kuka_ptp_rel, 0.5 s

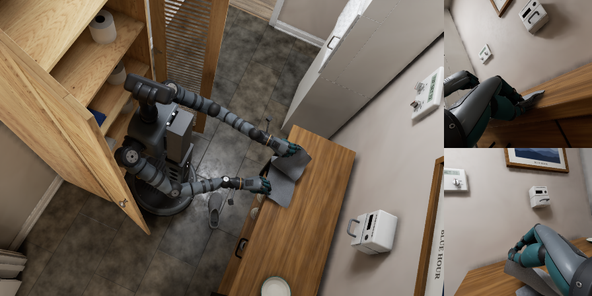R joints -55 20 -148 61 14 -16 -7, -628 -234 965, -86 -37 -36, -52 59 62, 0, tips 21 35 126, 18 52 126, 6 45 62, -10 43 56, -22 42 51. L joints -53 5 -122 53 59 -21 -96, -585 -8 831, -80 -18 -58, 52 29 -81, 4, tips 14 -34 126, 22 -52 126, 3 -54 127, -13 -55 121, -30 -53 110. Torso joints 603. Camera -346 549 2402, 4 -39 -92, -91 -39 13

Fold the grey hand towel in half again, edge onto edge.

R: PTP_REL {A1 0.69, A2 2.75, A3 0.08, A4 -2.19, A5 4.92, A6 -1.24, A7 -24.54}
R: GRIP(0.1)
L: PTP_REL {A1 -1.06, A2 5.50, A3 1.66, A4 6.49, A5 -17.34, A6 -4.21, A7 9.94}
L: GRIP(0.0)
L: SET_thumb({thumb_x -0.7, thumb_y 3.7, thumb_z 2.2})
L: SET_index({index_x -0.1, index_y -1.2, index_z 0.0})
